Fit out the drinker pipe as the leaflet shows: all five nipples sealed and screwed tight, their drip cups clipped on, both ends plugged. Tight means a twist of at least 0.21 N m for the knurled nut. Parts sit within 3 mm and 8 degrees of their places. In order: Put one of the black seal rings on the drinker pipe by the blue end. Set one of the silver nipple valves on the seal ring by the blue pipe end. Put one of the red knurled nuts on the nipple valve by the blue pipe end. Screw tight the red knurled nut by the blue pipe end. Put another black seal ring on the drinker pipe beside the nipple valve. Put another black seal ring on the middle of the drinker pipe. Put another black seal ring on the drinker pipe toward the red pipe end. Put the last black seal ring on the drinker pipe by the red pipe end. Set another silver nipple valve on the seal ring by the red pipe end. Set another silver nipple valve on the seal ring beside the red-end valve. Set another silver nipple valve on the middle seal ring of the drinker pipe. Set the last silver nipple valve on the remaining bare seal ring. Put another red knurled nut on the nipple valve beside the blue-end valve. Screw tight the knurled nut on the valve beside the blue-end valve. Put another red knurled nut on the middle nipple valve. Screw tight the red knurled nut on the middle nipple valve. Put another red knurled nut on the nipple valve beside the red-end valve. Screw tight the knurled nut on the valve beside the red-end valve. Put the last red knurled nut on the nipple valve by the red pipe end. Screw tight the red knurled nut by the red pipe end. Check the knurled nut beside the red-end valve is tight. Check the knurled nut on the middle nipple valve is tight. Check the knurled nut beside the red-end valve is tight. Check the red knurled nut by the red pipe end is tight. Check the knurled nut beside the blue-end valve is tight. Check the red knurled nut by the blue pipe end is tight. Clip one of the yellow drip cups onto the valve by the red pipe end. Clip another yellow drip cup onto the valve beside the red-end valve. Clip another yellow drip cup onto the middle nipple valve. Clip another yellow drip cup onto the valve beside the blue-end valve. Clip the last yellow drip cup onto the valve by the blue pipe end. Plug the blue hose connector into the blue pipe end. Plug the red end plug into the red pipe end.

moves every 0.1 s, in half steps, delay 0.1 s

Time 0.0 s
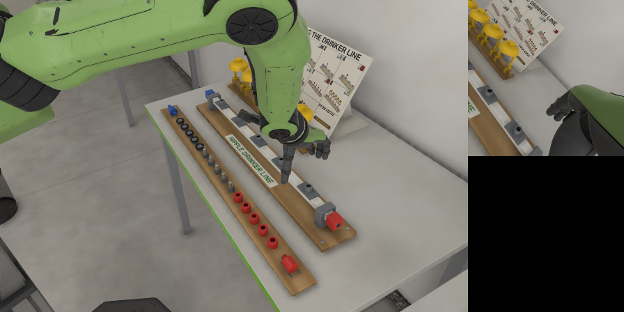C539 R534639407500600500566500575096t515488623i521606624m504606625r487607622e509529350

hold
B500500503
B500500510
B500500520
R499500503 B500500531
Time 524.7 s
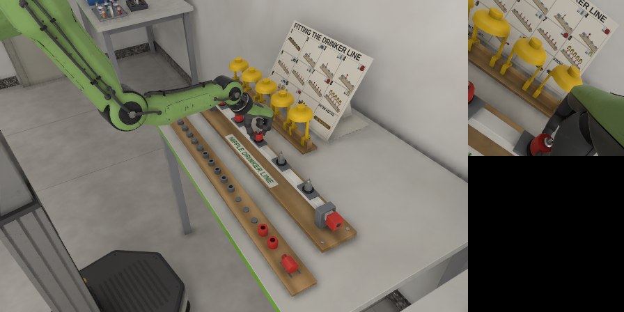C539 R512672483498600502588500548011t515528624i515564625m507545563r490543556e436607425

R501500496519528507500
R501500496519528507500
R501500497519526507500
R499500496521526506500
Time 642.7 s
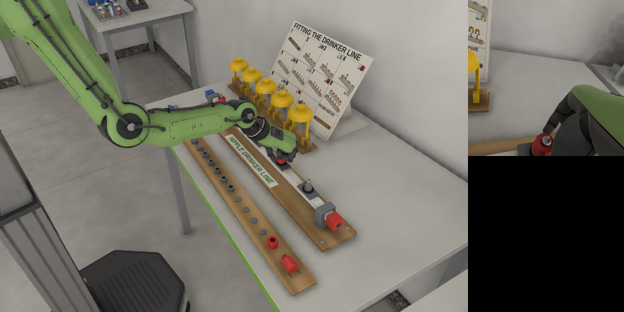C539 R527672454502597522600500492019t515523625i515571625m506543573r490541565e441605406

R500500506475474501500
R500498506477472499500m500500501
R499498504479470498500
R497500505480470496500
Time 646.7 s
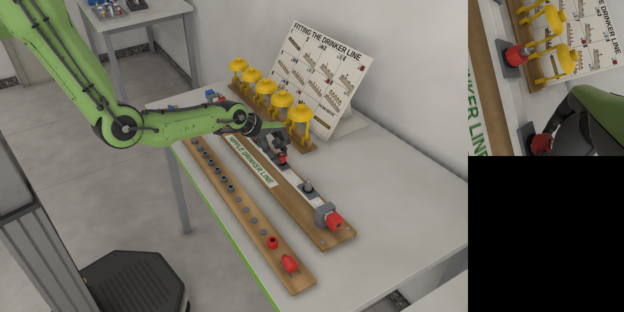C539 R527672454539587472558500581010t514529624i515565625m506543568r490541560e437607409

R504498501511526515500
R503498501513526515500m500500497r500501498
R503498501512526513500
R504496499514526512500
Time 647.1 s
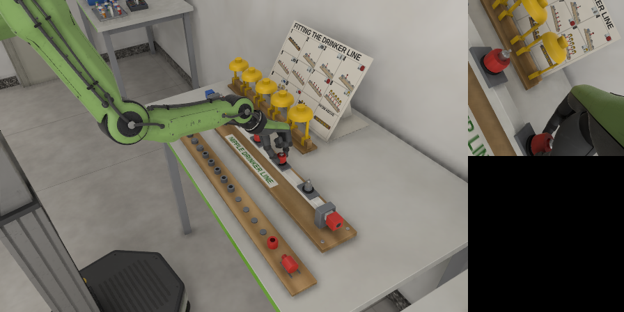C539 R527672454525593474572500569010t514529624i515565625m507543564r490542557e440606411

R504496499514528510500m500501499r500501499
R504498499514528510500
R502498499514526510500
R502498499515526508500
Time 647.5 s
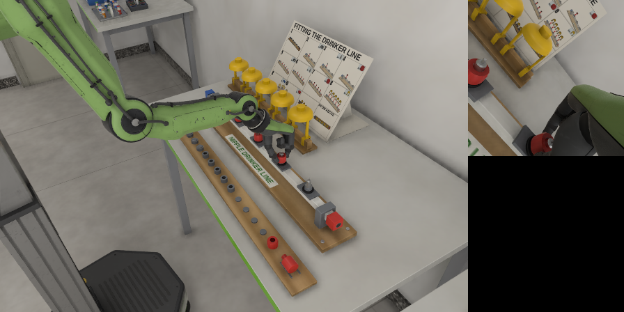C539 R527672454513597480584501554011t514529624i515565625m507544563r490543556e442605411

R502498499515528508500
R502498499517528507500
R501498497517528507500
R501498497516528505500
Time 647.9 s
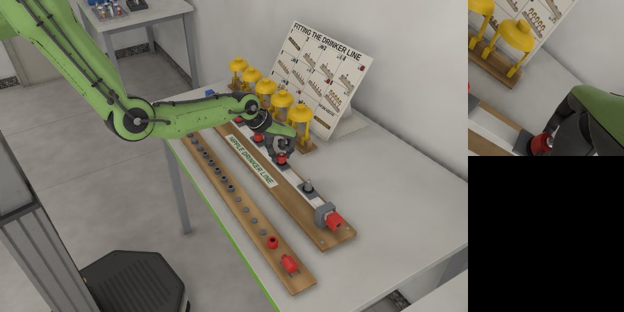C539 R527672454504599489593500537011t514529624i515566625m507544563r490543556e444605411

R503498497516526505500
R501498497516526505500
R501498497518526503500
R501498497520526502500t504517495m500501499
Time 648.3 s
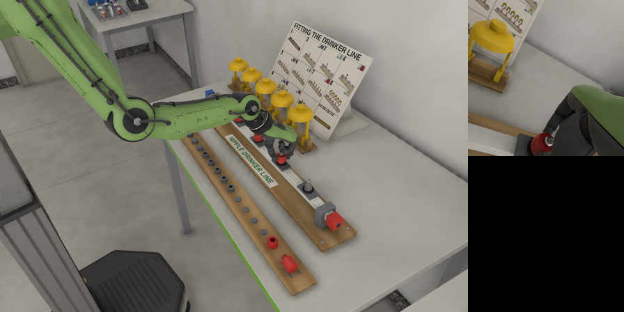C539 R527672454499600501598501519011t514529624i515566625m507544563r490543556e444605410

R501500497520526502500
R501500497521526502500
R501500497521524500500
R499500498521524500500
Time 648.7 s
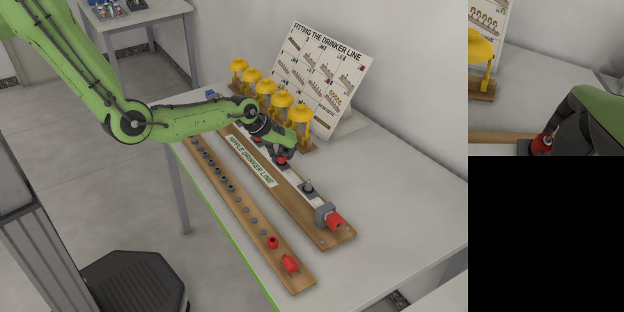C539 R527672454500599515600500500011t515529624i515565625m507545562r490543556e443605409

R499500498523522499500
R499500498524522497500
R499500496526520496500
R499500496525518494500
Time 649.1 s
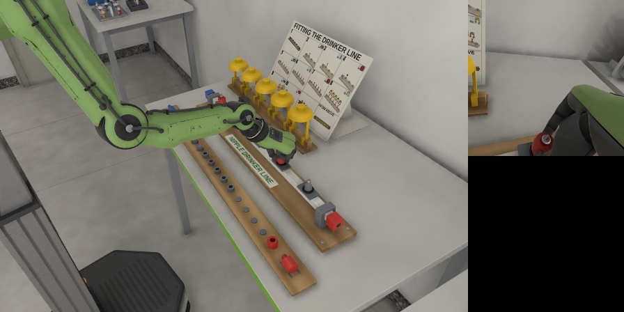C539 R527672454504595531599500485011t514529624i515565625m507545562r490543556e441605406

R499500496524514495500
R499500496520512496500
R499500498
R500500500504502499500
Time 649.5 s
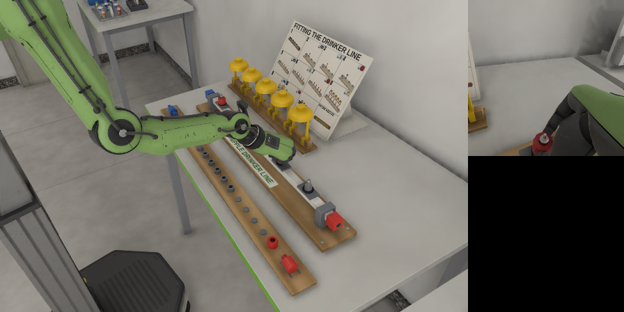C539 R527672454511589544597500475011t515529624i515565625m507545562r490543556e438606402

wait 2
Rt503513497i502489498
Rt501504499i501496499
Rt500499500i500501500
Rt500498500i500502500
Rt500497500i500503500
Ri500503500
Ri500501500
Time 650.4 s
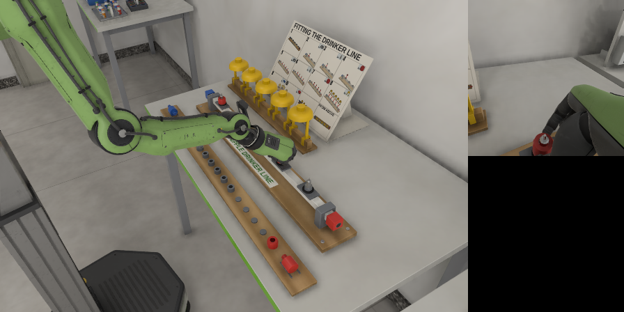C539 R527672454511589545597500475016t514526625i515568625m507545562r490543556e438606402

Rt501497500i500501500m500499504r500499504
Ri500501500m500499506r500498506
Rm500500506r500498507
R500500500498500501500i500501500m500500506r500499505
R501498502489494504500m500499505r500500504
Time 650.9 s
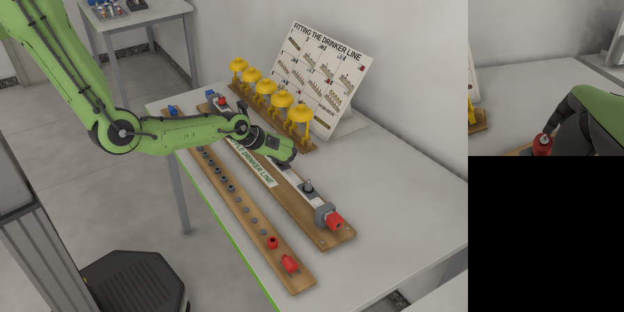C539 R527672454511589545597500475020t515523625i515570625m507544568r490541562e438606402

R501498504478488505500m500499504
R502498506474482504500
R502498506472480504500m500500502
R502498506472478504500
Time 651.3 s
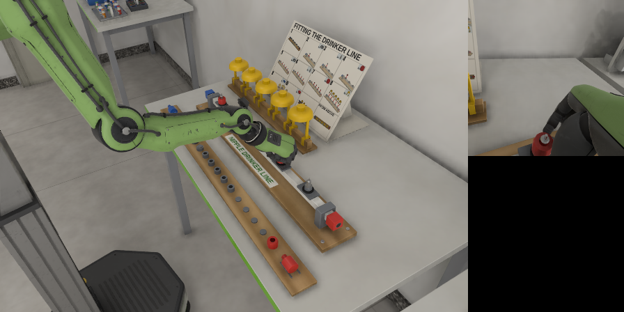C539 R527672454506594534598500482020t515522625i515571625m507543573r490541566e440606404

R501498504471476503500
R501498504473472502500
R502500506475472499500
R500500506479472498500
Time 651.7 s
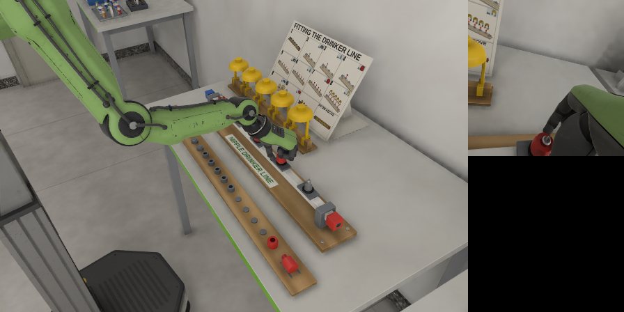C539 R527672454500599516600500499020t515522625i515571625m507543574r490541566e443605408

R499500504479472498500
R499500504478470496500
R499500504480470496500
R497500505482470495500
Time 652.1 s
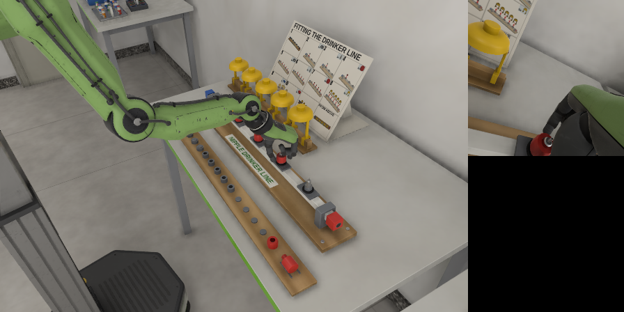C539 R528672454500600500598500520020t515522625i515571625m507543574r490541566e444604410

R497500505481470493500
R497500505481468493500
R497500503482468491500
R497500503482470491500
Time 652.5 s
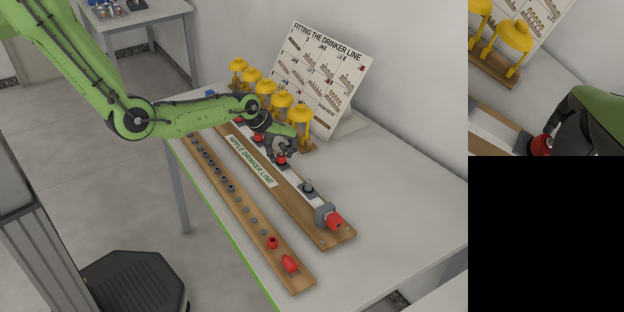C539 R527672454505599487591501541020t515522625i515571625m507543574r490541566e444605412

R494502502484470490500
R497500503484470488500
R496502501484470488500
R496500501485470486500
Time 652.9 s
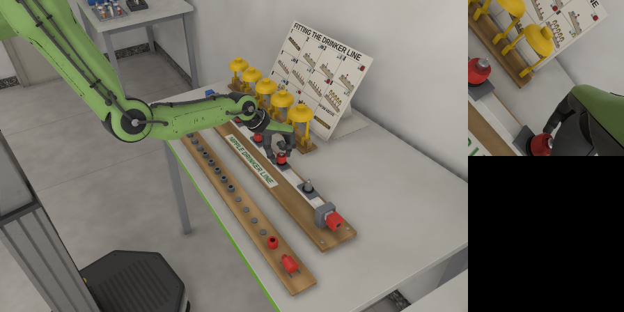C539 R527672454516596477580500560020t515522625i515571625m507543574r490541566e442605411

R494502502485470486500
R494502502485470486500
R494502502486472483500
R494502500486472483500
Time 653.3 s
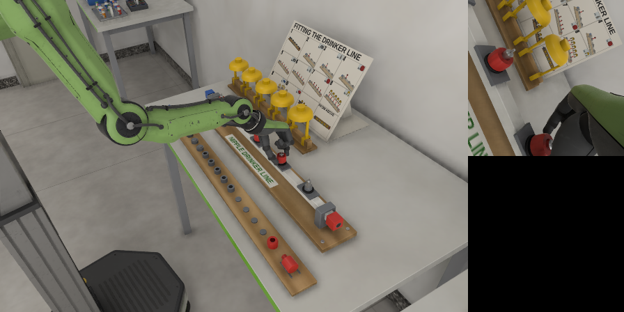C539 R527672454531591472566501576020t515522625i515571625m507543574r490541566e439606410

R496502499488472481500
R498502501488474481500
R496504499491480484500
R498502501495488491500
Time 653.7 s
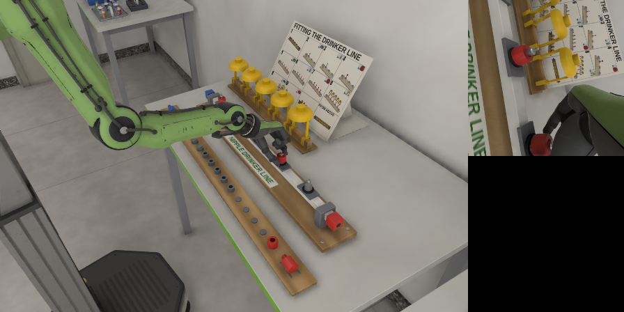C539 R527672454548583472550501587020t515522625i515571625m507543574r490541566e436607408

hold
R500500500
R500500500500500500500
Rt500505500i500497500
Rt500506500i500496500
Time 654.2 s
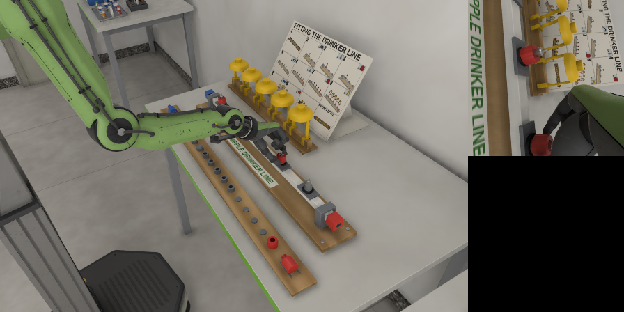C539 R527672454553580473545501589020t515522625i515571625m507543574r490541566e435608407

Ri500496500
Ri500496500
Rt500503499i500498499
R500498500504508505500t501509498i501493498m500500498r500500499
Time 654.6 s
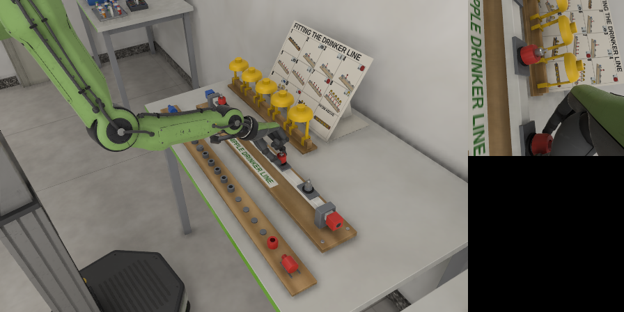C539 R527672454553580473545501589014t515527625i515567626m507543574r490541566e435608407

R503498501506514513500t501515496i502487497m500500497r500500497
R504498501509520516500t501516496i502485496m500500497
R503498501511524515500i502485496m500500497r500500497
R504498501512526517500m500500497r500500497
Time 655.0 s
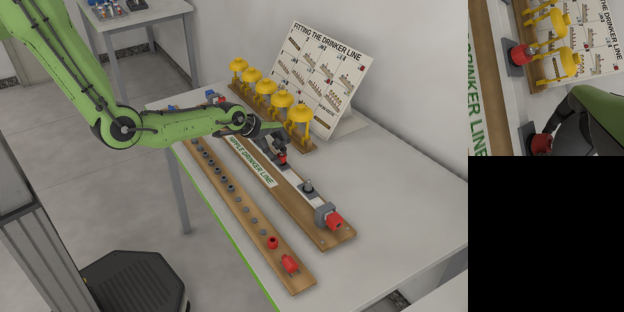C539 R527672454543586472554500584012t514528624i515566625m507543571r490541563e437607408

R504498501511526515500t503516495m500500497
R504496501513526515500m500500497r500500497
R504498499512526513500
R504498501512526513500t504516495m500500497r500501497
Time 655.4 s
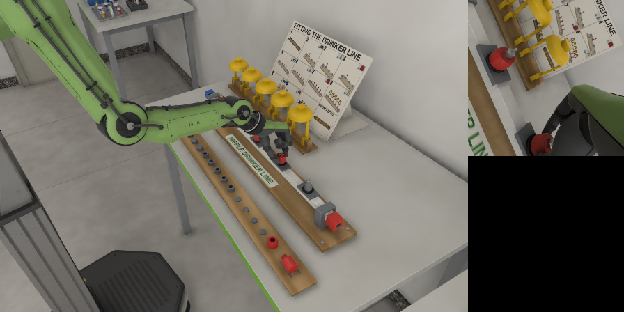C539 R527672454528592473569500573011t514528624i516566625m507544567r490541559e440606410

R504498501512526513500
R504498499514528512500m500500497r500501498
R504498499514528510500
R502498499514526510500
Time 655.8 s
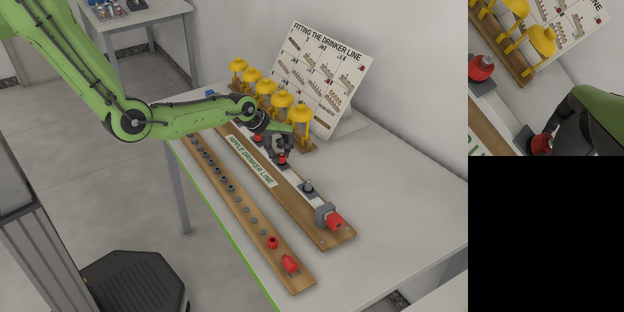C539 R527672454515596478581500558011t514528624i516565625m507544564r490542557e442605411

R502496499515526508500i501487496m500501499r500501499
R501498497515528508500
R501498497517528507500
R501498497516528505500
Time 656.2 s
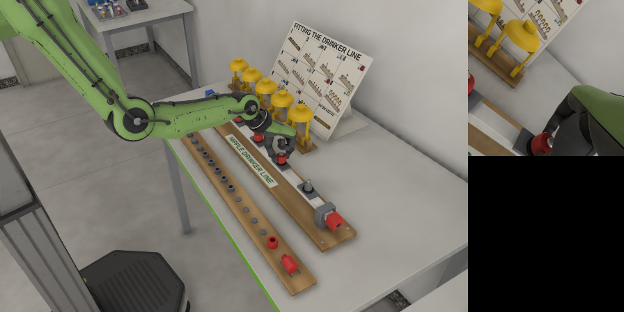C539 R527672454506599486591501542011t514528624i515565625m507544563r490543556e443605411

R501498497516526505500
R501498497516528505500
R501498497516528505500
R501498497518526503500
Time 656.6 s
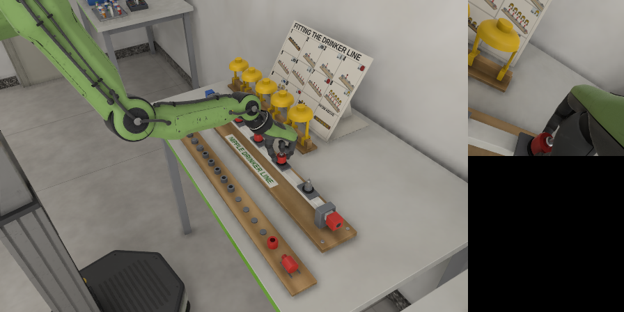C539 R527672454500600498597501523011t514529624i515565625m507545563r490543555e444605411

R501498497520526502500t505516496
R501498496520526502500
R501498497519526500500
R501498497521524500500t504513496i502490497
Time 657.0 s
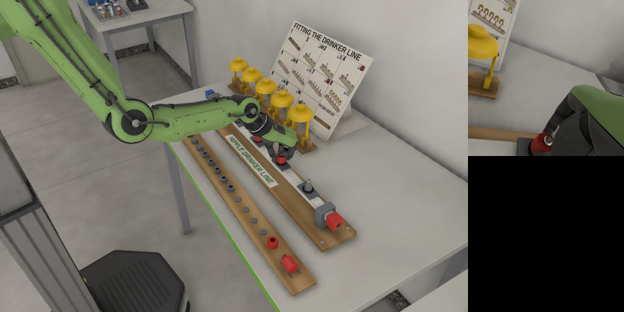C539 R527672454499599511600501505011t515529624i515565625m507545563r490543555e443605409

R499498498523524499500t503512497i501491498
R499500496522522497500t503513496i502490497
R499500496524522497500t503512497i501491498
R499500496526520496500t502510498i501492498
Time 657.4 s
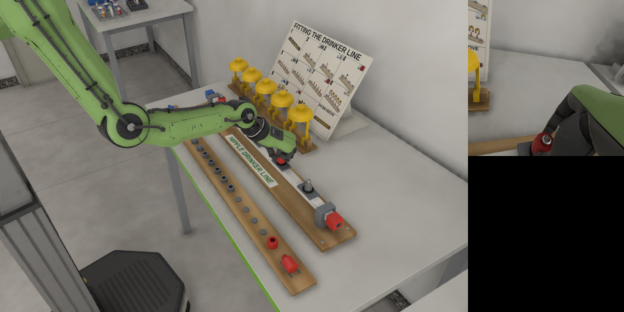C539 R527672454503596527599500489011t515529624i515565625m507545563r490543555e441605406

R499500496526518496500t502507499i500496499
R499502496522514495500m500500501r500500501
R499502498518510497500
R501502497511506496500i501495499
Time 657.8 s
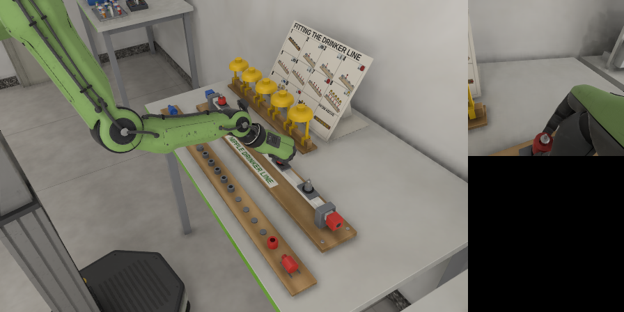C539 R527672454510590542597500477012t515528625i515566625m507545563r490543556e439606403

R502500499t503508498i501494499
Rt503509498
Rt503511497i501492498
Rt502509498i501494498
Rt500503499i500498499
Rt500499500i500501500
Rt500498500i500503500
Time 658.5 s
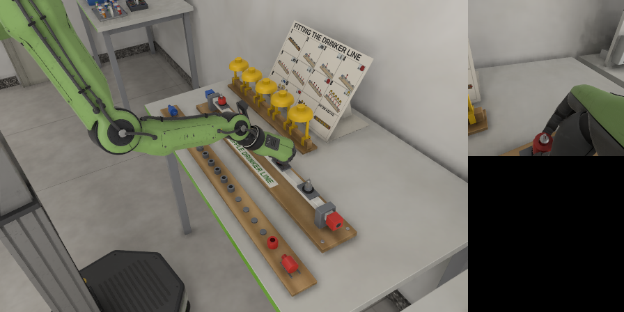C539 R527672454512589545597500475012t515528625i515565625m507545564r490543556e438606402

R500500500t501497500i500504500
Rt501497500
hold
Rt500498500m500499504r500499503
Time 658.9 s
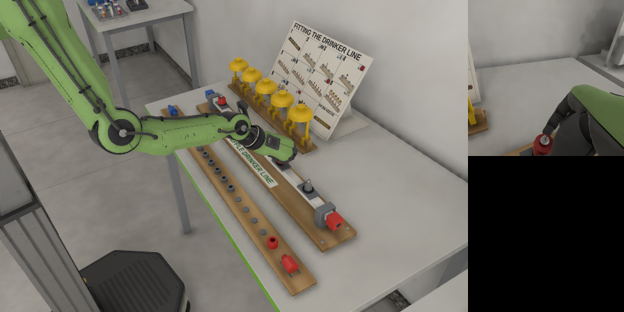C539 R527672454512589545597500475018t515524625i515569625m507545564r490543556e438606402

R498502501498500501500i500501501m500499507r500498506
R501500502489494504500m500499507r500498507
R501498504478488505500m499500506r500499505
R502496506475484506500m499500502r500499503
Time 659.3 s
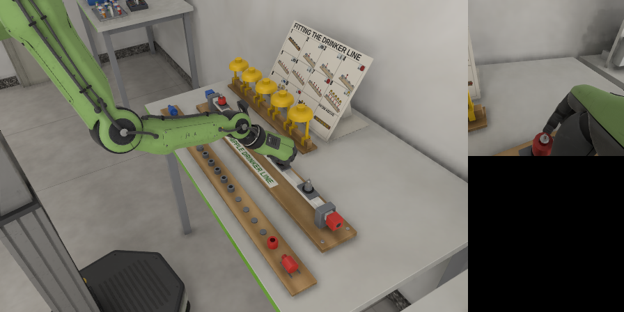C539 R527672454509591540597500478019t515523625i515571626m507543571r490541563e439606403

R502498506472480504500m500500502r500500502
R502498506472476504500
R501498504471474503500r500500501
R502498506475474501500m500501501
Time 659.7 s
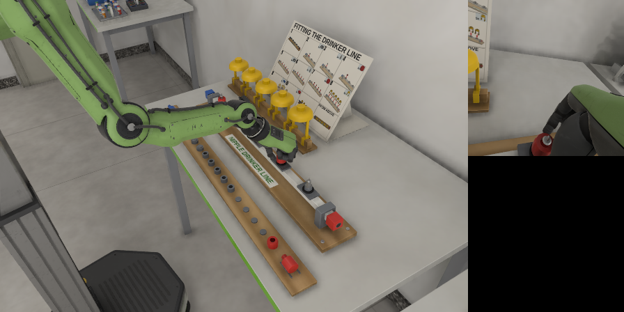C539 R527672454502597523600500492020t515522625i515571626m507543573r490541566e441605406

R500498506477472501500
R500500506477472499500
R499500503479470498500
R499500504478470496500
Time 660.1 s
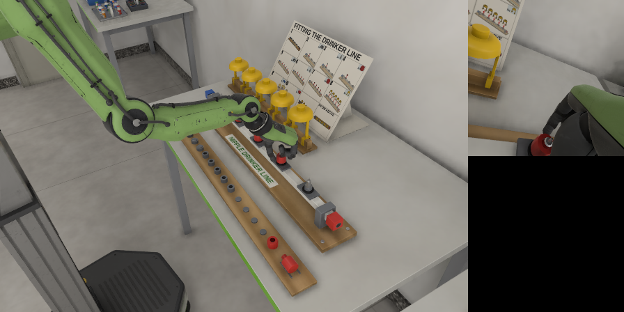C539 R528672454499600506599500512020t515522625i515571626m507544574r490540566e444605410

R497498505480470496500
R497500505482470495500
R497500503481470493500
R497500503481470493500
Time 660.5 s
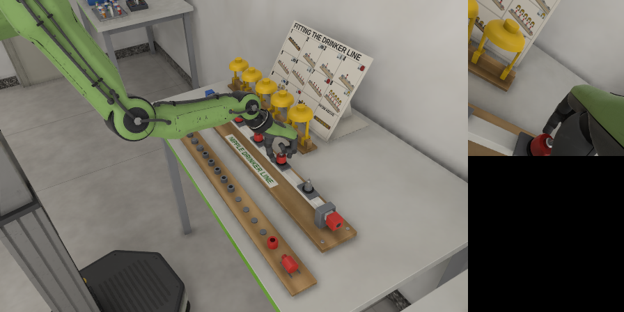C539 R527672454503600492594500533020t515522625i515571626m507544574r490540566e444605411

R497500503482470491500
R497502503482470491500
R496502501482470491500
R496500501484470488500
